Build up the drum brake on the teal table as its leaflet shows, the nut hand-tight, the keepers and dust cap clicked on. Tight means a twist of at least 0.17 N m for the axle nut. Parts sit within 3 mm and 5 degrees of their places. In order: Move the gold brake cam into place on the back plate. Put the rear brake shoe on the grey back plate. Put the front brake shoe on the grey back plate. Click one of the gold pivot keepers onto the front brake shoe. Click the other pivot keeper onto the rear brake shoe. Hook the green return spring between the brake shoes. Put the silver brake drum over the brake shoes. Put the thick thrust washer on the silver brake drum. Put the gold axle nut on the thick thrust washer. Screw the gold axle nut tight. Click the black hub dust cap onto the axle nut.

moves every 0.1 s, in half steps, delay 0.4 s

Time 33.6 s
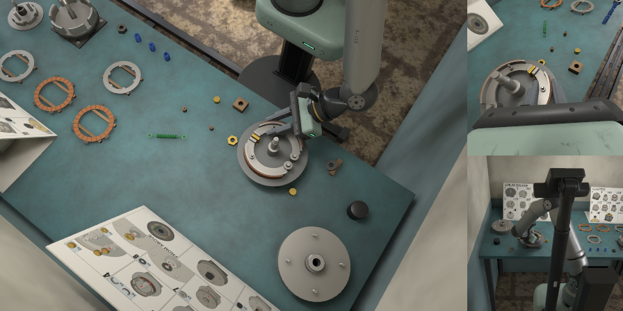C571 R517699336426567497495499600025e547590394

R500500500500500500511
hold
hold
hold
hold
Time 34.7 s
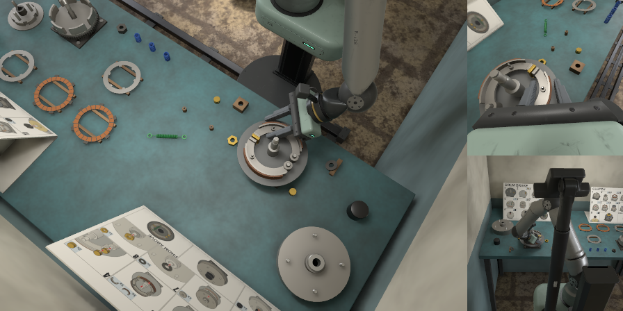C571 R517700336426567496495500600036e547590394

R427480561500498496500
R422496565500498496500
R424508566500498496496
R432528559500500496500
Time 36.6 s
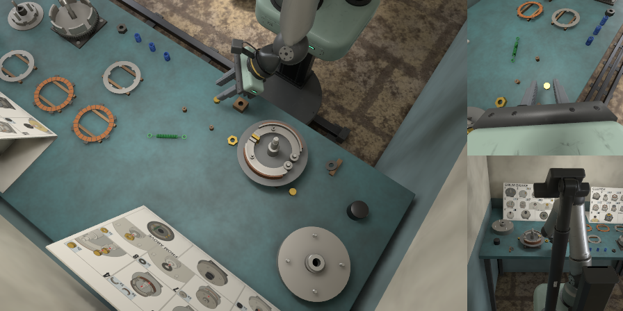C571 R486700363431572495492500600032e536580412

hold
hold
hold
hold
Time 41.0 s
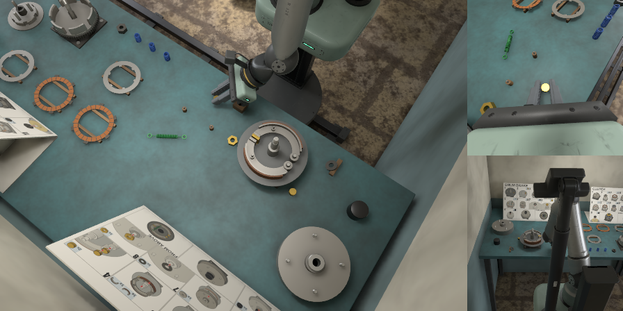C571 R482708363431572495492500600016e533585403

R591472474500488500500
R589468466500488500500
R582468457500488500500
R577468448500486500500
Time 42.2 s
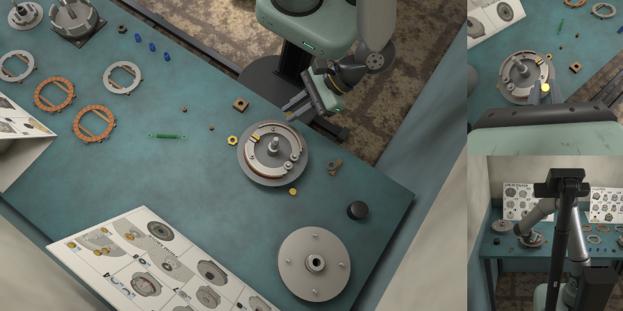C571 R528688337434572477467500594016e546580412

R508502477500496500500
R504502488
R500500496
R501500498
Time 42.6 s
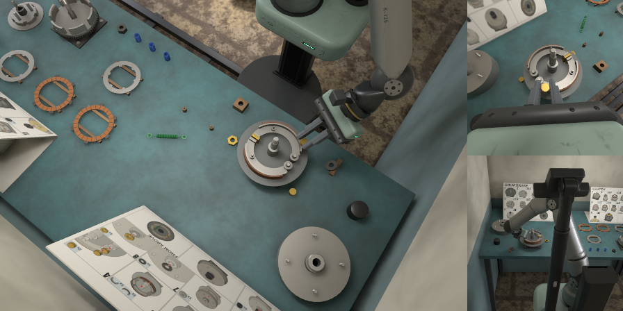C571 R535689322436572473461500592016e548586401

hold
hold
hold
hold
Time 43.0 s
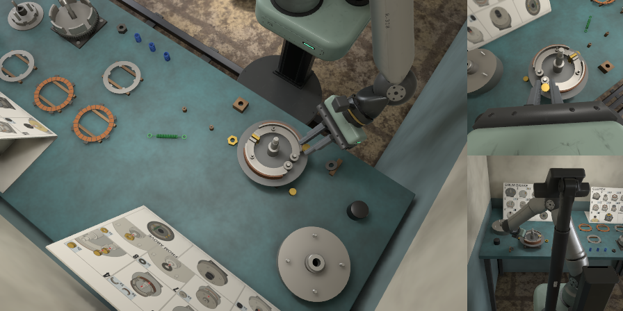C571 R536689319437572472459500591016e548587399

hold
R485502494
R473506488
R473512488
R480516491497500501500
R487520495
R495522497
R499520497
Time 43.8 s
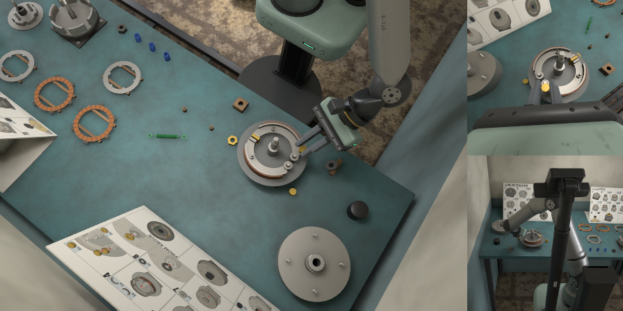C571 R533690317437572472459500591016e547588398

R496518498
R496520498
R495522497
R494522499
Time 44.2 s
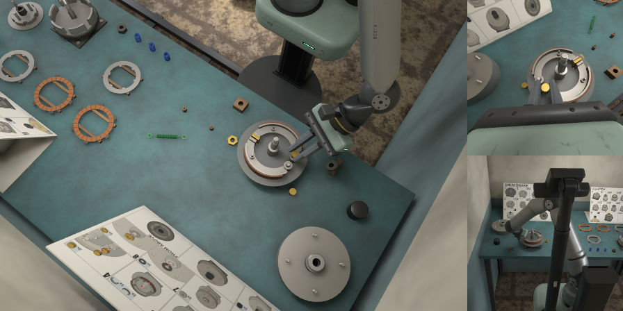C571 R530694316436571471459501591016e547589395

hold
hold
hold
R498508499
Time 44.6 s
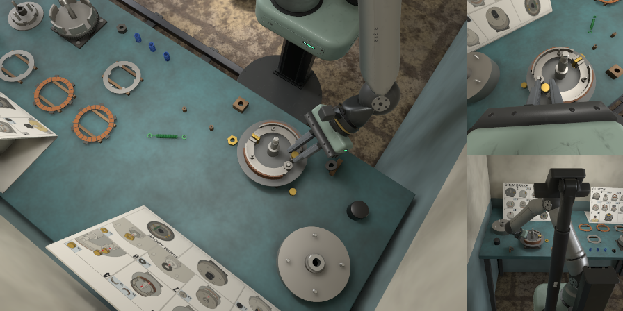C571 R530695316436571470459501591017e547590394

R502502501
R504498502
R504496502
R504494502
hold
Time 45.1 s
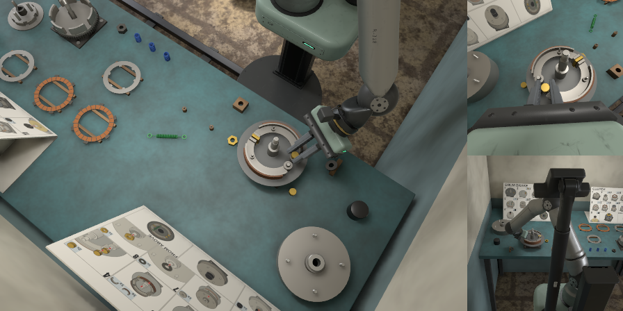C571 R530696316436571471459501591016e547590394

hold
R504494502500500500510
R504494502500500500508
hold
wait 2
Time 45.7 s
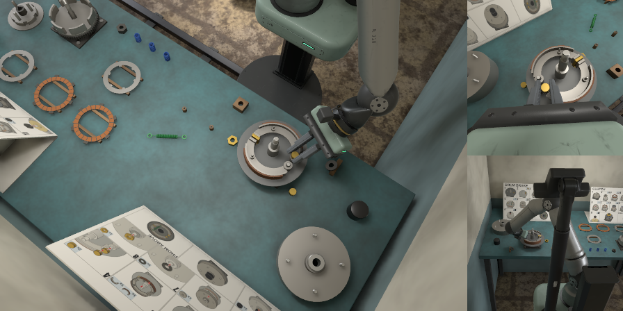C571 R530696316436571471459501591016e547590394

hold
R502486496500504500500
R505472491500510500500
R509476480501522503500
R511488467501532503500
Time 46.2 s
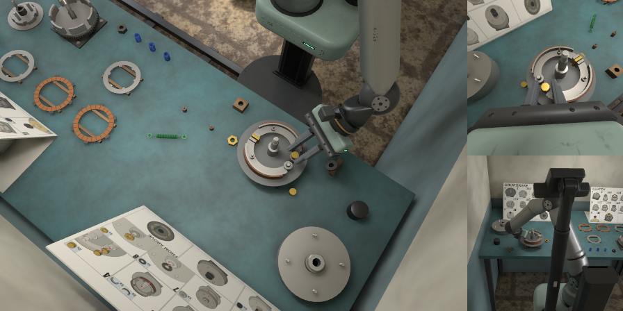C571 R530695316436571471459501591024e547590395

R513496462498536504500
R514498465498538504505
R515504463500538504500
R513512462500538504500
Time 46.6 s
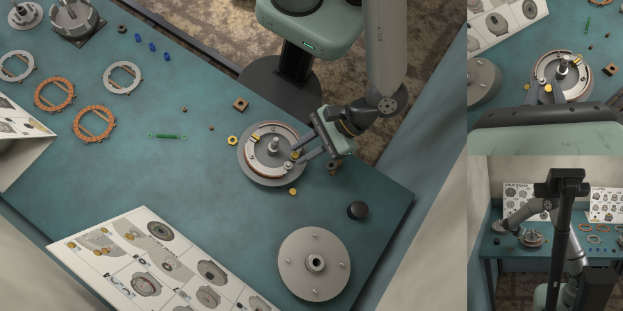C571 R531690314433571477468500595024e548591393

R515526463500536504500
R514538465500534504500
R510536473501526503500
R507528483499518502500
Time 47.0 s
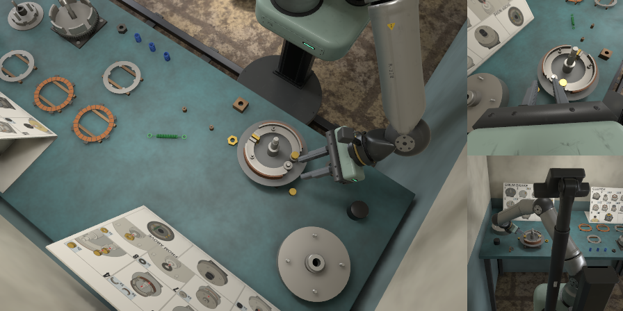C571 R535690305428569497496500600029e552602381

R503516490499510502500
R501508494500506500500
R499502497500502500500
hold
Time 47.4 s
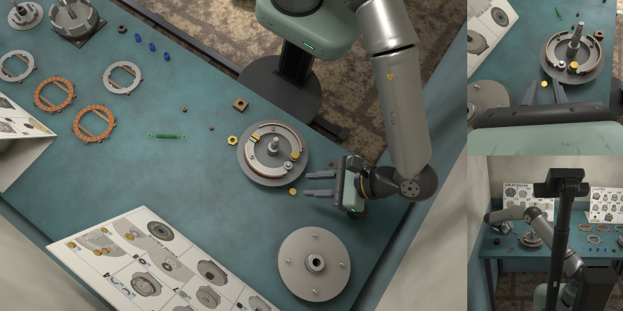C571 R538697298428567516521500598029e556620368

hold
hold
hold
R495514502
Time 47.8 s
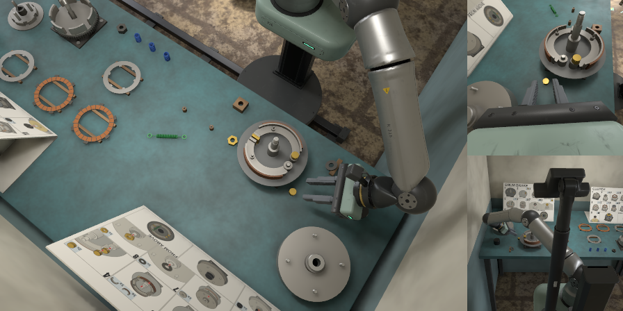C571 R538699297429567520527500596029e557625365

R488526505
R486536504
R487538502
R489536503
R489528503
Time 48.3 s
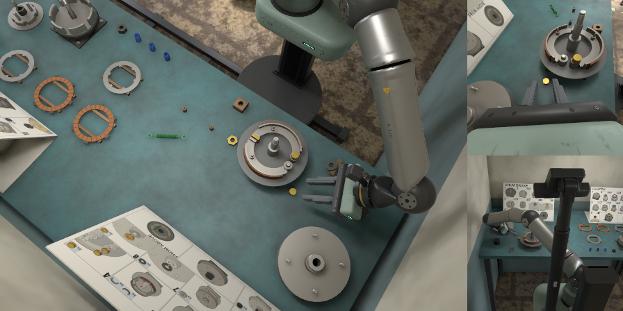C571 R538700297428567519526500596029e557626365

R484518505
R479508505
R482500504
R489500503
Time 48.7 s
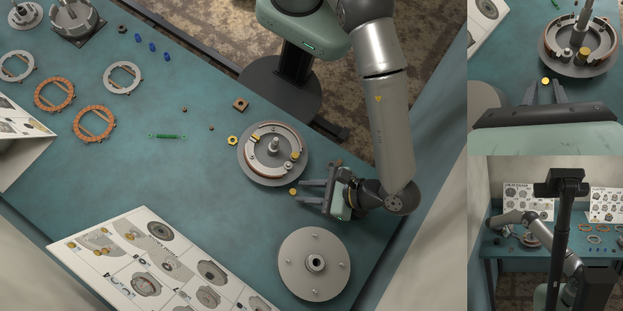C571 R535708298428567520527500596029e556628364

hold
hold
R500500500500500500470
hold
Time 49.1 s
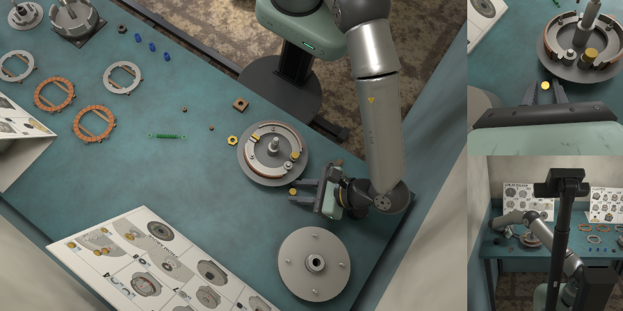C571 R531711299428567520527500596029e554628364

hold
hold
hold
hold
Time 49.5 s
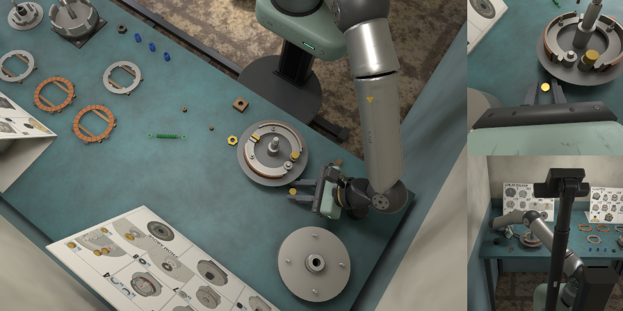C571 R531711299428567520526500596017e554627364

R513494493
R522484489
R518458492
R509430496
R507414499
R511412501500498500500
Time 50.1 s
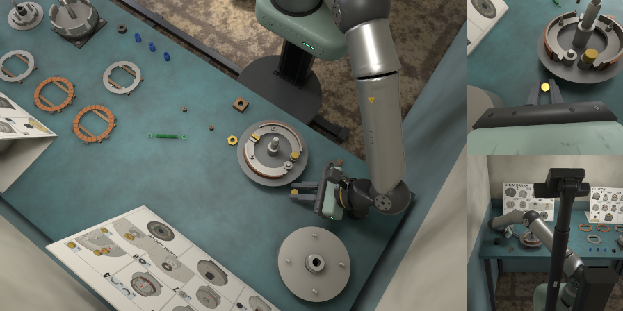C571 R531710298428567520527500596016e554628364

R520410506500490500500
R527412512500480500500
R523436521500472500500
R510466528500466500500
